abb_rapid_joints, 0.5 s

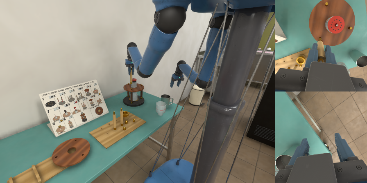R joints 26 -1 105 2 -89 -8, 447 -386 166, 25 -8 -97, -30 -95 0, 65. L joints -21 36 78 0 -104 -2, 630 -1 312, 17 -7 -98, -39 -92 0, 19. Torso joints 759. Base. Camera -312 683 662, 71 -57 -41, -62 -78 1
T_ROB_R: MoveAbsJ [26.0,-1.2,105.5,2.0,-89.3,-8.4], vmax, fine, tool0;
T_ROB_R: g_MoveTo 64.8;
T_ROB_L: MoveAbsJ [-21.4,36.4,78.3,0.3,-103.7,-1.6], vmax, fine, tool0;
T_ROB_L: g_MoveTo 18.8;
Set_torso [758.6];
Set_base [0.0,0.0,0.0];

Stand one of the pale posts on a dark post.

T_ROB_L: MoveAbsJ [-21.5,35.5,76.4,0.3,-101.0,-1.4], vmax, fine, tool0;
T_ROB_L: g_MoveTo 0.5;
